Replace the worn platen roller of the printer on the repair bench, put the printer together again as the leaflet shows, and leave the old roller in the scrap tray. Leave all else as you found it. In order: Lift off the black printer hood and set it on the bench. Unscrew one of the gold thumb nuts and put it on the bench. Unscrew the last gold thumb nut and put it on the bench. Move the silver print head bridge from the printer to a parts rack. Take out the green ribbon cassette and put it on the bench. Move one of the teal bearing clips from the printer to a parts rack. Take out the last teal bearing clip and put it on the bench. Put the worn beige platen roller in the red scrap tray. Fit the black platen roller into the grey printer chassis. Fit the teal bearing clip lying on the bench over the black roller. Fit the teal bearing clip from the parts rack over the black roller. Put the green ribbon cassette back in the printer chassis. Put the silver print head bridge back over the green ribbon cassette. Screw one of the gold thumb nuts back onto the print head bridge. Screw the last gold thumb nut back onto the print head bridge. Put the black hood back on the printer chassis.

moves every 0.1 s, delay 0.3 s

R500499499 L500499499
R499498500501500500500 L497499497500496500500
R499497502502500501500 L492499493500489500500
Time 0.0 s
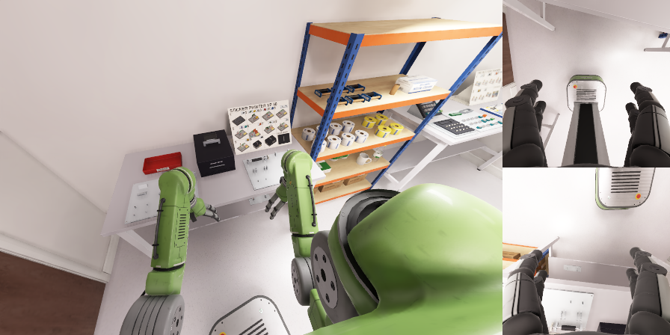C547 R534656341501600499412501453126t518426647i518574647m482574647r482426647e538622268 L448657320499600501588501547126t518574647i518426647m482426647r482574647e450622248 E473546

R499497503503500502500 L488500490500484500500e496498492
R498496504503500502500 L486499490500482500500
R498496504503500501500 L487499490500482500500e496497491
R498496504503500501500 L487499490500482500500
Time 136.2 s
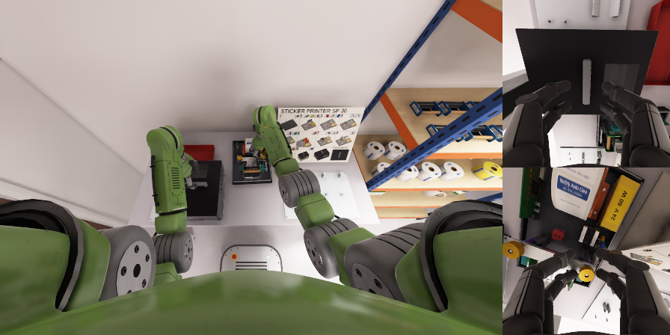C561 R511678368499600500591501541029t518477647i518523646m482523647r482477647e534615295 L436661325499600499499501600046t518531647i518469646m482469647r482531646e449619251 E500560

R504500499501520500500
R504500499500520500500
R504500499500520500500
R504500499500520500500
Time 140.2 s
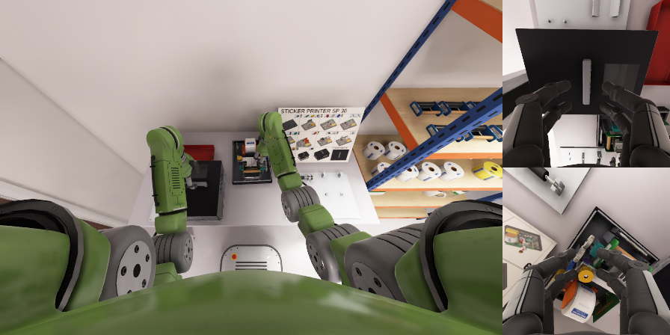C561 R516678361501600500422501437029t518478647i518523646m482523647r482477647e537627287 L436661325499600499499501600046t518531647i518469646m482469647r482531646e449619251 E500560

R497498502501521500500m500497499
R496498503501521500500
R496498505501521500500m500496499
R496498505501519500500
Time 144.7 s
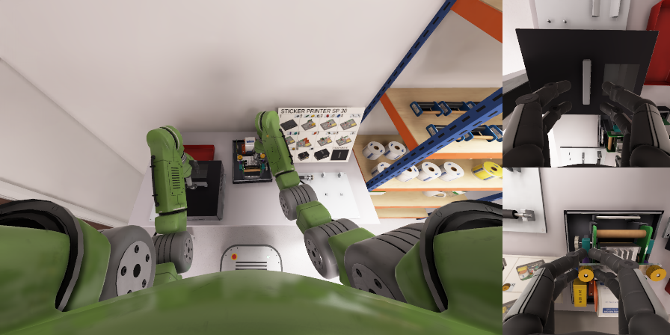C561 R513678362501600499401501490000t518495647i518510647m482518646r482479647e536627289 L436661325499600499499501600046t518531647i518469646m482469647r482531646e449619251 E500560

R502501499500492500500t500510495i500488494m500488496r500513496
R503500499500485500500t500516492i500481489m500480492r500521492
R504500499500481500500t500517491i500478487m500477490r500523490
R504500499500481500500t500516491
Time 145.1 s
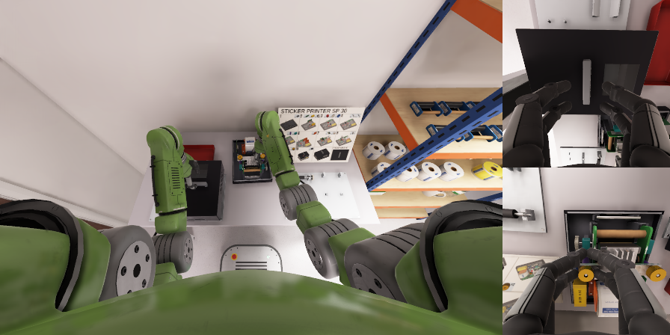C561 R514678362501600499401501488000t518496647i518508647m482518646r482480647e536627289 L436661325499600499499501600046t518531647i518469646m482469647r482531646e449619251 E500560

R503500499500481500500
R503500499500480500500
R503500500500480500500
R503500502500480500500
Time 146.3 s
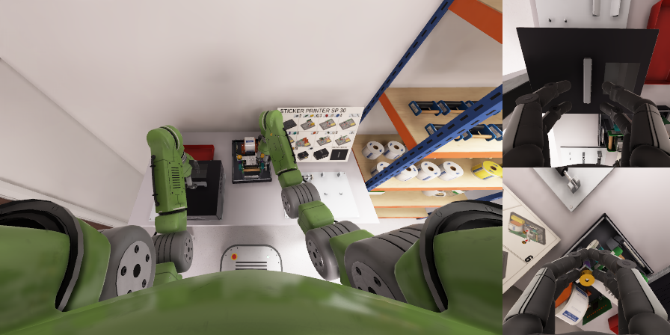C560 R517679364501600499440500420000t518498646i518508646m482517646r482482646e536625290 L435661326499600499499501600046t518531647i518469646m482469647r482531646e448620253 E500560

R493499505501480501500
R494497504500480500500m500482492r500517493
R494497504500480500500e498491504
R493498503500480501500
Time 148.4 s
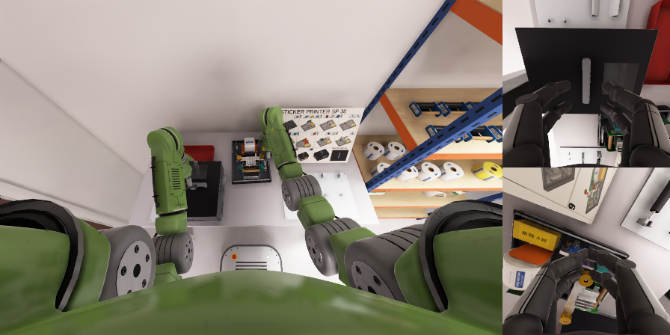C561 R518679368501600501546501411000t518499645i518506645m482511644r482487645e536620293 L435662324499600499499501600046t518531647i518469646m482469647r482531646e448620250 E500560

R499497498m500512502r500491502
R500498500m500505501r500495501
Rm500501500r500499500
R501499500
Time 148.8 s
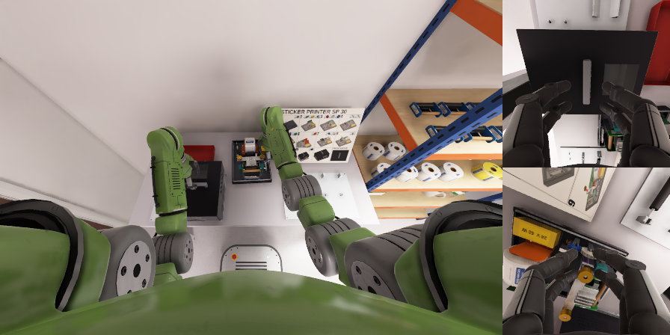C561 R518679368500600501546501411025t518478646i518520646m482522646r482478646e537620293 L436662325499600499499501600046t518531647i518469646m482469647r482531646e449620251 E500560

Rm500499500r500501500
hold
hold
R499499498
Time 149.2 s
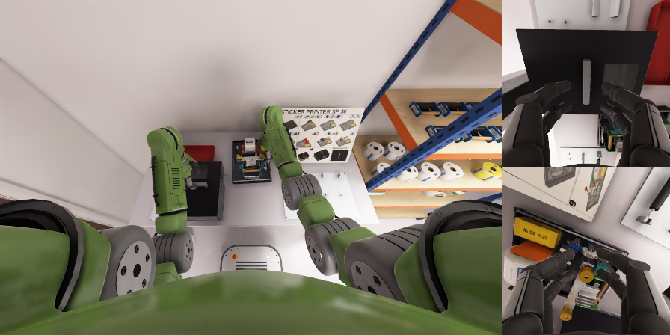C561 R517678368500600501546501411031t518476646i518523646m482525647r482476646e536620293 L436662325499600499499501600046t518531647i518469646m482469647r482531646e449620251 E500560

R499500498
R498500498
hold
R499499498
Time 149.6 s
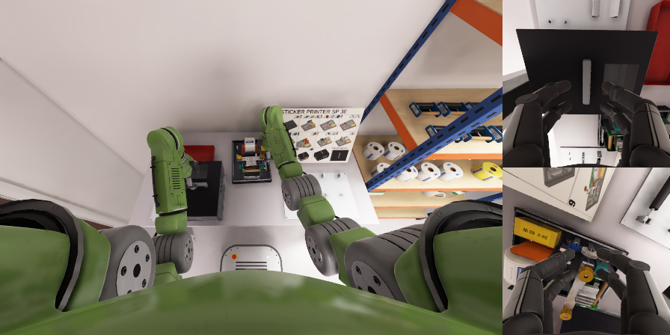C561 R517678368500600501546501411031t518476646i518523646m482524647r482476647e537620294 L436662325499600499499501600046t518531647i518469646m482469647r482531646e449620251 E500560

hold
hold
hold
Rm500493500r500507500
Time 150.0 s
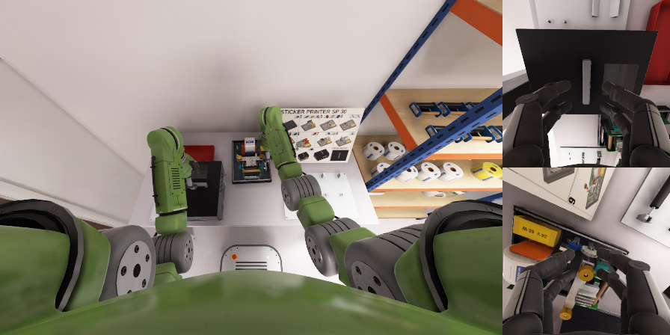C561 R517678368500600501546501411031t518476646i518523646m482524647r482476647e536620293 L436662325499600499499501600046t518531647i518469646m482469647r482531646e449620251 E500560

R501500499500500499500
Rm500493500r500507500
Rm500493500r500507500
Rm500492499r500507500
Rm500492499r500507500
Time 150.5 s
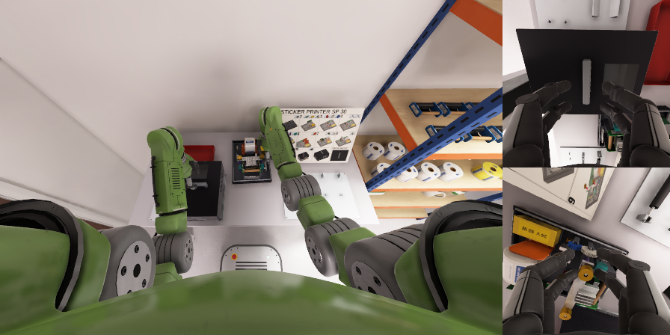C561 R517679368501600501546500411031t518476646i518523646m482519647r482480647e536620293 L436662325499600499499501600046t518531647i518469646m482469647r482531646e449620251 E500560

Rm500490498r500509499
Rm500489497
R500500499m500488495
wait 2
R500500500500496500500
R499500501500488500500
R499500501500482500500
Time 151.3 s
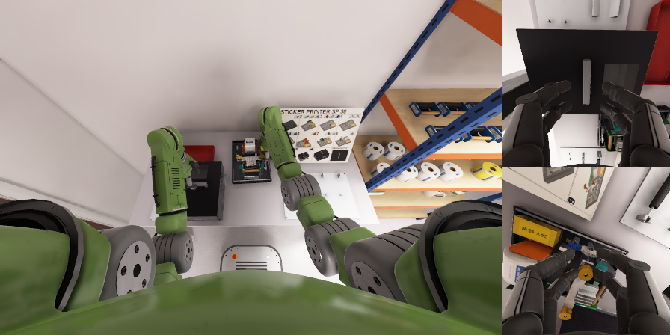C561 R517678368501600501546500411031t518476646i518523646m482516648r482481649e536620293 L436662325499600499499501600046t518531647i518469646m482469647r482531646e449620251 E500560

R498500501500481500500
R498500501500481500500
R498500501500480500500
R498500501500480500500
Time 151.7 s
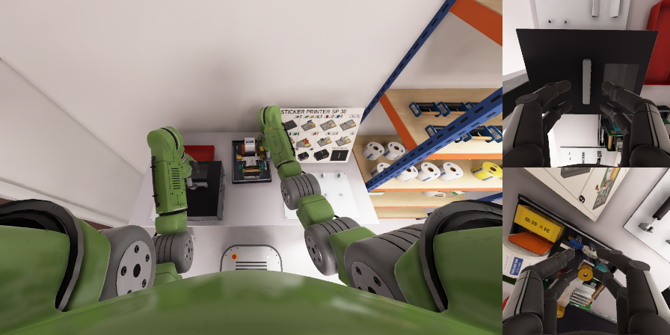C561 R516678368501600501561500421031t518476646i518523646m482516647r482480649e536619294 L436662325499600499499501600046t518531647i518469646m482469647r482531646e449620251 E500560

R498500501500481500500
R498500500500481500500
R497500500500480500500
R497500500500480500500
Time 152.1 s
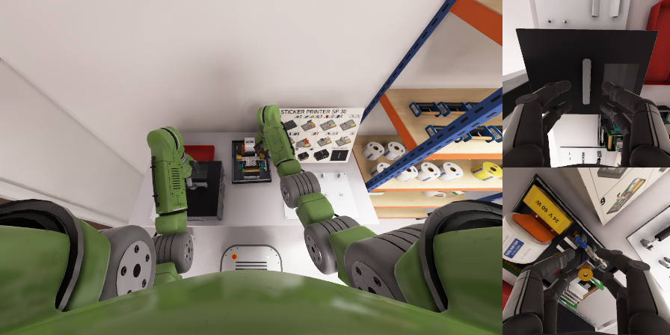C561 R515678369500600501581500441031t518476646i518523646m482516647r482480649e535618295 L436662325499600499499501600046t518531647i518469646m482469647r482531646e449620251 E500560

R497500500500481500500
R497500500500481500500
R497500499500480500500
R497500499500480500500
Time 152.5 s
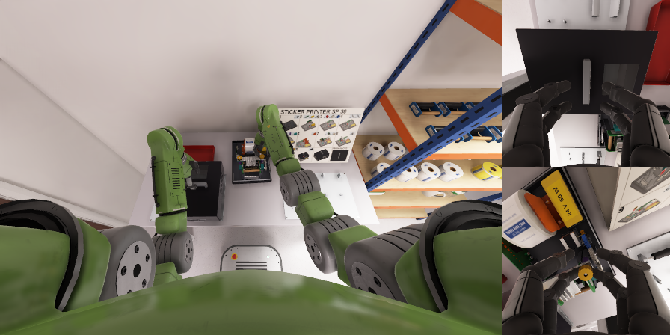C561 R514678370500600501594500465031t518476646i518523646m482516647r482481649e535617296 L436662325499600499499501600046t518531647i518469646m482469647r482531646e449620251 E500560

R497500499500481500500
R497500498500481500500
R497499498501481500500
R497500497500481500500
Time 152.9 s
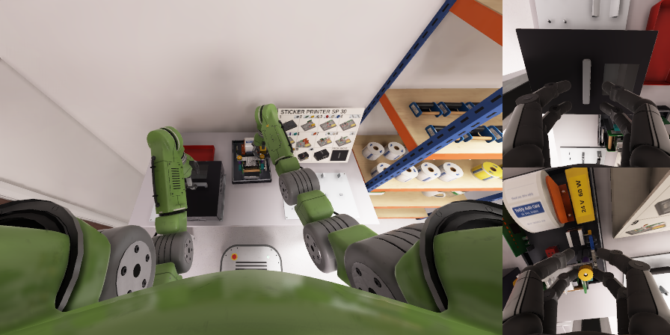C561 R513678370499600501600501493031t518476646i518523646m482516647r482481649e534615296 L436662325499600499499501600046t518531647i518469646m482469647r482531646e449620251 E500560

R497500497500481500500
R497500497500480500500
R498500497500481500500
R498500496500481500500
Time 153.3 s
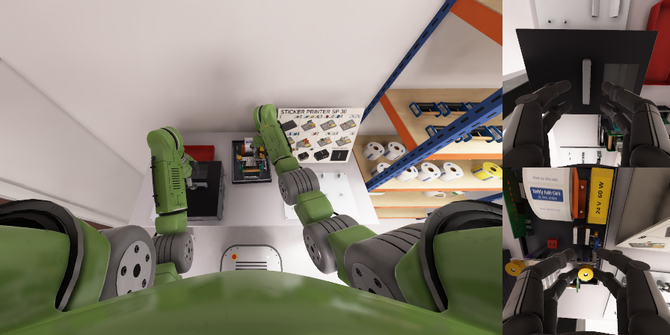C561 R512678370499600500598501520031t518476646i518523646m482516647r482481649e534615296 L436662325499600499499501600046t518531647i518469646m482469647r482531646e449620251 E500560

R498500496500481500500
R498500496500480500500
R498500496500481500500
R498500496500481500500
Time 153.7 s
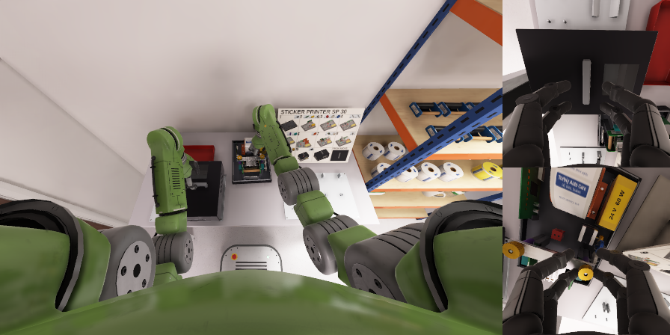C561 R511678370499600500589500546031t518476646i518523646m482516647r482481649e533614296 L436662325499600499499501600046t518531647i518469646m482469647r482531646e449620251 E500560

R499500495500481500500
R499500496500485500500
R500500497500492500500
hold
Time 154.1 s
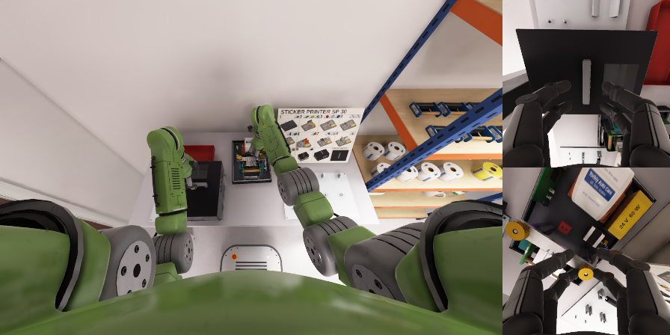C561 R510678369499600500572500569031t518476646i518523646m482517647r482481649e533613295 L436662325499600499499501600046t518531647i518469646m482469647r482531646e449620251 E500560

hold
R501499498
R502498498
hold
R501497498
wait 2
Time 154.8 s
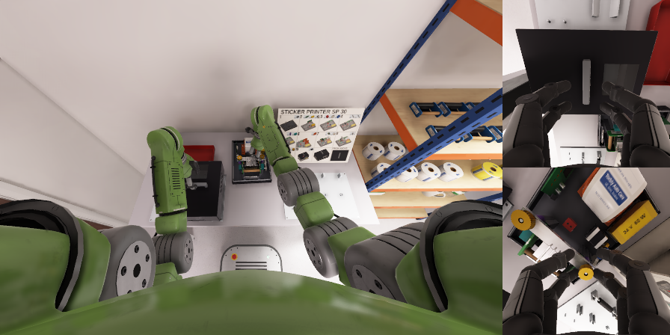C561 R510678368499600500564501577031t518476646i518523646m482517647r482481650e533613295 L436662325499600499499501600046t518531647i518469646m482469647r482531646e449620251 E500560

Rm500497499r500507498
Rm500499500r500502500
R501497499m500500499r500499500
R501497500500501501500t500498500i500502500m500500499r500498500
R501498500500502501500t500497500i500503500m500501499r500498499
R502499500500508500500t500499500i500502500m500501500r500498500
R503499501500516500500t500501500i500499500
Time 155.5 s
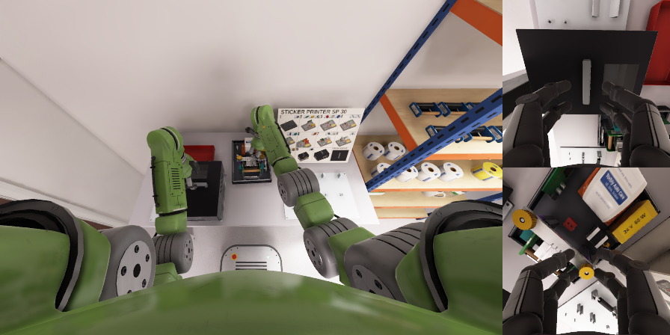C561 R510678368499600500564500577031t518476646i518523646m482519648r482481650e533613295 L436662325499600499499501600046t518531647i518469646m482469647r482531646e449620251 E500560

R503499502500520500500t500503500i500498500m500502500r500499500
R503499501500520500500m500505499r500497498
R503499500500520500500r500496497
R504499500500520500500m500503499r500497498
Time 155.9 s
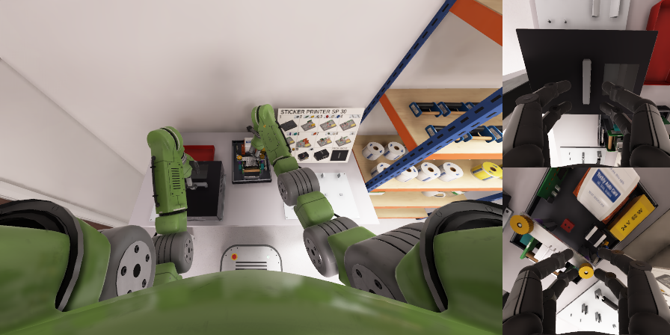C561 R510678369499600500573501569035t518474646i518525646m482520647r482479650e533613295 L436662325499600499499501600046t518531647i518469646m482469647r482531646e449620251 E500560

R504499499500520500500m500501500r500499499
R503499499500520500500
R503499500500520500500
R503499500500520500500
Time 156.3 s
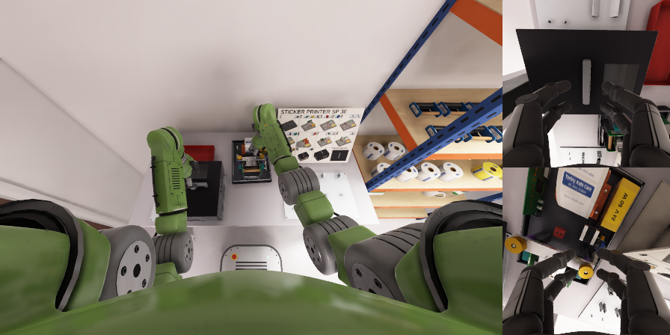C561 R511678370499600500589501545031t518477646i518524646m482524646r482476647e533614296 L436662325499600499499501600046t518531647i518469646m482469647r482531646e449620251 E500560

R504499500500520500500
R504500499500520500500
R504500499500520500500
R503500499500520500500
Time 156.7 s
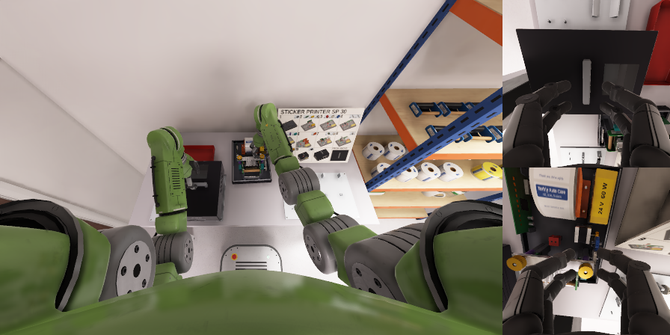C561 R512677370499600500598501518031t518477646i518524646m482524647r482476647e534615296 L436662325499600499499501600046t518531647i518469646m482469647r482531646e449620251 E500560

R503499499500520500500
R504499498500520500500
R504500497500520500500
R503500497500520500500
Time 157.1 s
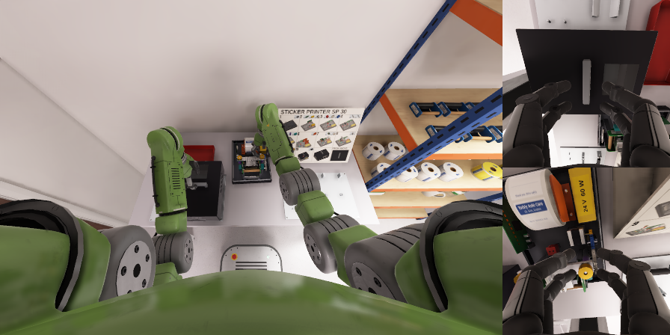C561 R513678370499600501599501489031t518477646i518524646m482524647r482476647e535616296 L436662325499600499499501600046t518531647i518469646m482469647r482531646e449620251 E500560

R503499498500520500500
R503499498500520500500
R503499497500520500500
R503499496500520499500
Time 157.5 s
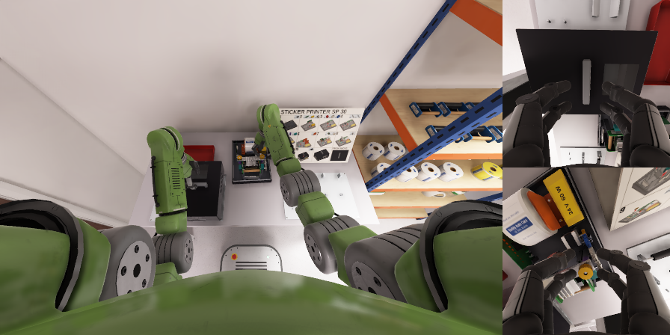C561 R515678370499600501592501461031t518477646i518524646m482524647r482476647e535617295 L436662325499600499499501600046t518531647i518469646m482469647r482531646e449620251 E500560

R503499496500520499500
R503499497500520500500
R503500497500520500500
R503499497500520500500
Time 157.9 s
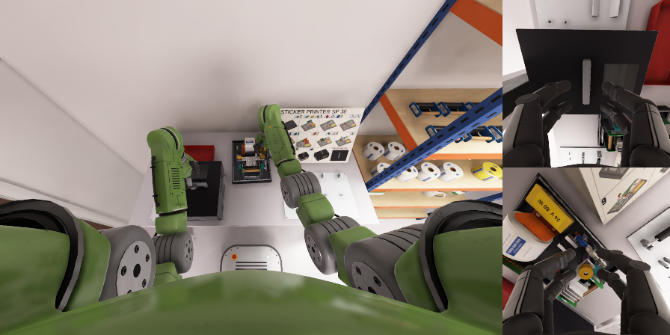C561 R516678369500600501577501436031t518477646i518524646m482524647r482476647e536618295 L436662325499600499499501600046t518531647i518469646m482469647r482531646e449620251 E500560

R502499496500520500500
R502500496500520500500
R501500496500519500500
R501499496500519500500
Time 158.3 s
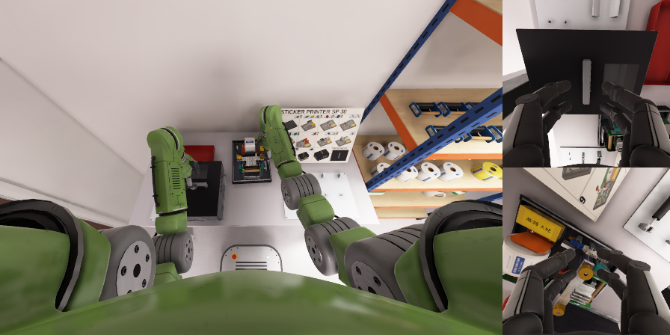C561 R517677368500600501556501417031t518477646i518524646m482524647r482476647e536619294 L436662325499600499499501600046t518531647i518469646m482469647r482531646e449620251 E500560

R501499496500520500500
R502499496500520500500
R502500496500520500500
R501499496500520500500
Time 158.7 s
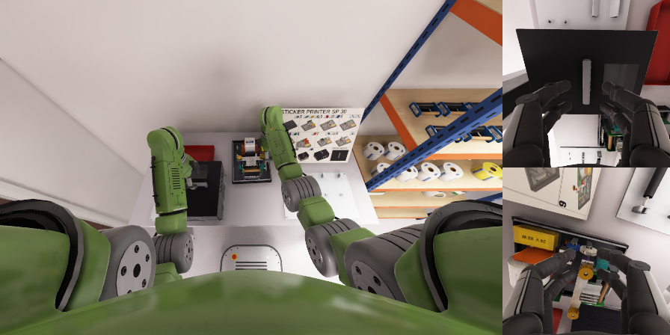C561 R517678367500600501530501405031t518477646i518524646m482524647r482476647e537621293 L436662325499600499499501600046t518531647i518469646m482469647r482531646e449620251 E500560

R500499495500520500500
R500499495500520500500
R500499496500520500500
R500499496500520500500
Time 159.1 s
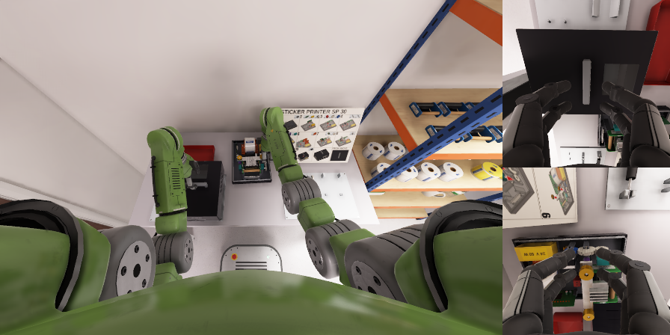C561 R517678366501600501502501400031t518477646i518524646m482524647r482476647e537622291 L436662325499600499499501600046t518531647i518469646m482469647r482531646e449620251 E500560

R499499496500520500500
R499500496499520500500
R499500497500520500500
R499499497500520500500
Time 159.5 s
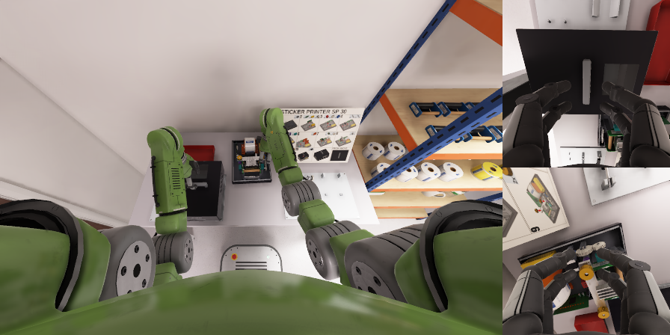C561 R517677365501600501473501404031t518477646i518524646m482524647r482476647e537624290 L436662325499600499499501600046t518531647i518469646m482469647r482531646e449620251 E500560

R499499496500520500500
R499499496500520500500
R498500496500520500500
R498500496500519500500
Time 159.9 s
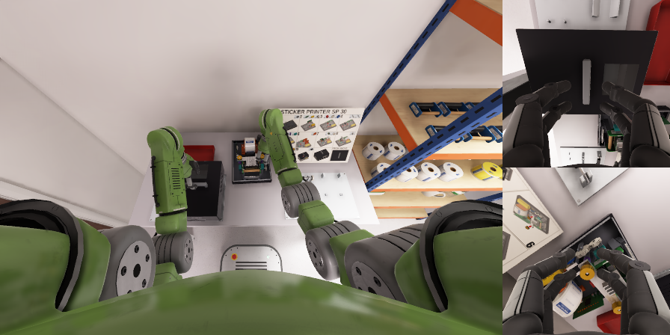C561 R517678364501600500446501416031t518477646i518524646m482524647r482476647e537625289 L436662325499600499499501600046t518531647i518469646m482469647r482531646e449620251 E500560

R498500497500520500500
R498500497500520500500
R497499497500520500500
R497499497500520500500
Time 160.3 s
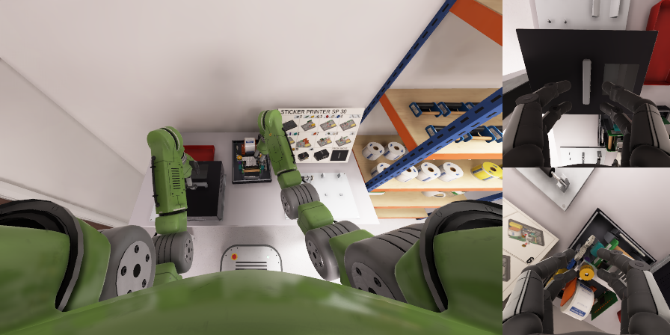C561 R516678363501600500425501434031t518477646i518524646m482524647r482476647e537626289 L436662325499600499499501600046t518531647i518469646m482469647r482531646e449620251 E500560

R497499498500520500500
R497499498500520501500
R498499498500520501500
R498499498500518500500
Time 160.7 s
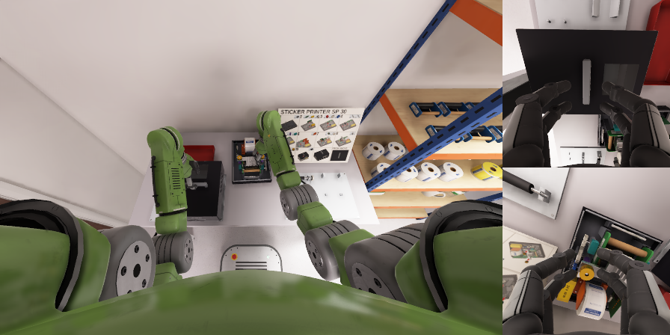C561 R515678362501600499409501458031t518477646i518524646m482524647r482476647e536627288 L436662325499600499499501600046t518531647i518469646m482469647r482531646e449620251 E500560

R499499499500512500500
hold
hold
hold
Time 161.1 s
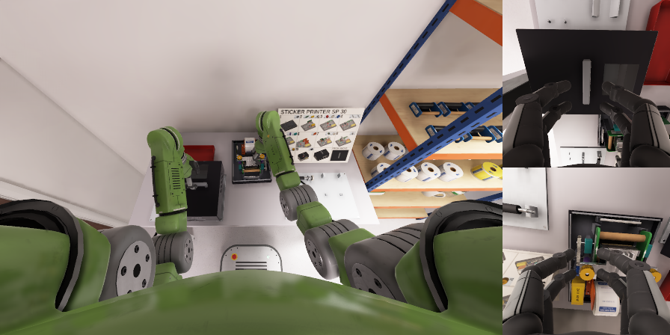C561 R513678362500600499401500485031t518477646i518524646m482524647r482476647e536627288 L436662325499600499499501600046t518531647i518469646m482469647r482531646e449620251 E500560

R500501499
hold
R499502499500500499500
R499502500
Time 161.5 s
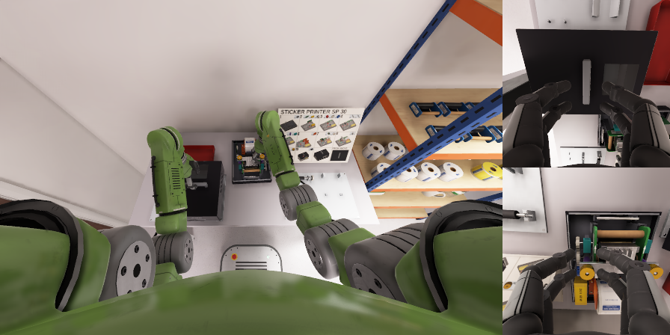C561 R513678362500600499401500490031t518477646i518524646m482524647r482476647e536627288 L436662325499600499499501600046t518531647i518469646m482469647r482531646e449620251 E500560

hold
hold
hold
Rm500494500r500507500
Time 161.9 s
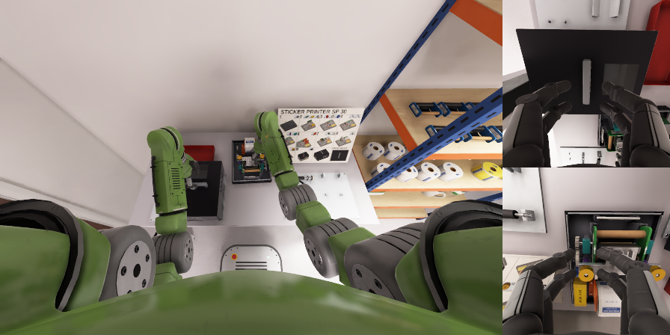C561 R513679362501600499401501490031t518477646i518524646m482524647r482476647e535627288 L436662325499600499499501600046t518531647i518469646m482469647r482531646e449620251 E500560

Rm500494500
Rm500493500r500507500
Rm500493500r500507500
Rm500493500r500507500
Rm500493500r500508499
Rm500492499r500510498
